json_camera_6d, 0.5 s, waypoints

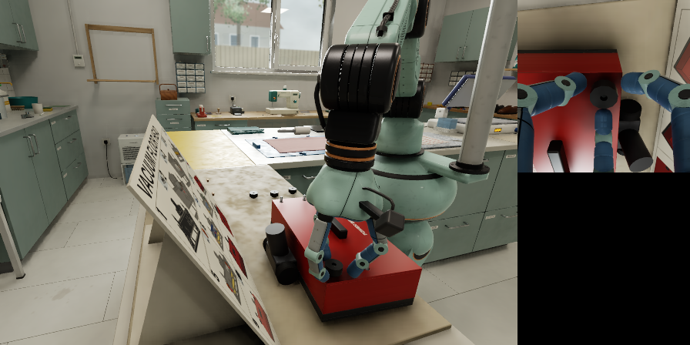R 108 131 392, -3 94 33, -96 -12 27, 36, tips 0 -26 147, 23 13 146, -23 13 146. Base. Camera 353, 2 -94 -33
{"arm": {"position": [0.108, 0.131, 0.392], "rotation": [-0.294, 0.307, -0.905, -0.955, -0.120, 0.270], "gripper": 0.036, "thumb": [0.000, -0.026, 0.147], "index": [0.023, 0.013, 0.146], "middle": [-0.023, 0.013, 0.146]}, "base": [0.000, 0.000, 0.000]}

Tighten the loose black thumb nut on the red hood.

{"arm": {"position": [0.108, 0.130, 0.392], "rotation": [0.646, 0.266, -0.715, -0.763, 0.195, -0.617], "gripper": 0.037, "thumb": [0.000, -0.027, 0.147], "index": [0.023, 0.014, 0.146], "middle": [-0.023, 0.013, 0.146]}, "base": [0.000, 0.000, 0.000]}
